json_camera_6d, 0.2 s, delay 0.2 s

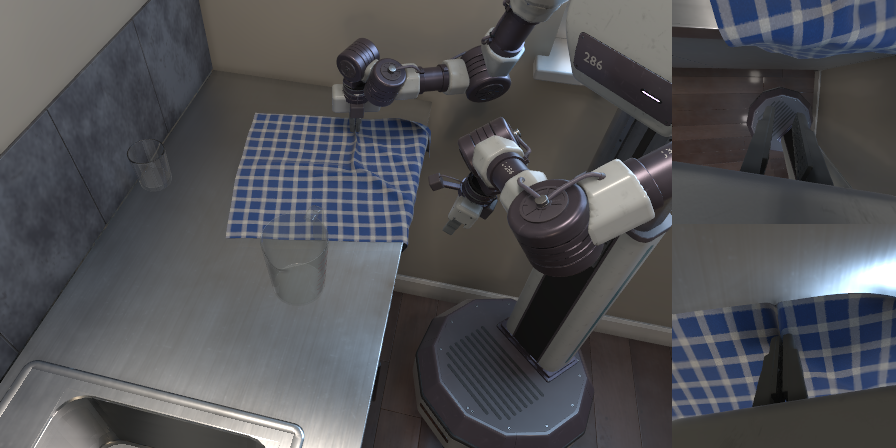R 47 -235 1334, 0 52 86, 100 -2 2, 2. L 241 4 1124, -19 48 86, 47 -72 51, 24. Camera 869, 0 -64 -76
{"right": {"position": [0.047, -0.235, 1.334], "rotation": [-0.027, -0.856, 0.516, 1.000, -0.022, 0.016], "gripper": 0.002}, "left": {"position": [0.241, 0.004, 1.124], "rotation": [-0.864, -0.497, 0.085, 0.466, -0.723, 0.510], "gripper": 0.024}}

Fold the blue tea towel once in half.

{"right": {"position": [0.046, -0.235, 1.335], "rotation": [-0.029, -0.856, 0.516, 1.000, -0.024, 0.015], "gripper": 0.000}, "left": {"position": [0.233, -0.022, 1.092], "rotation": [-0.843, -0.528, 0.102, 0.506, -0.713, 0.485], "gripper": 0.036}}
